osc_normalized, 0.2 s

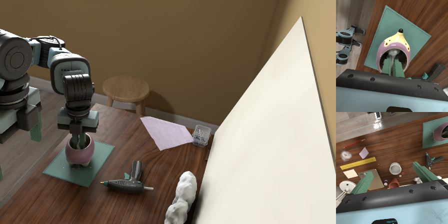R 498 5 299, 0 0 -100, 0 100 0, 110. L 455 320 56, 1 -1 -100, 97 26 0, 7. Camera 848 -393 753, -15 82 -56, 96 27 13

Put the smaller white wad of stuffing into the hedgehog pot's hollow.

[0.000, 0.000, 0.000, 0.000, 0.000, 0.000, -1.00, 0.000, 0.000, 0.000, 0.000, 0.000, 0.000, 0.46]
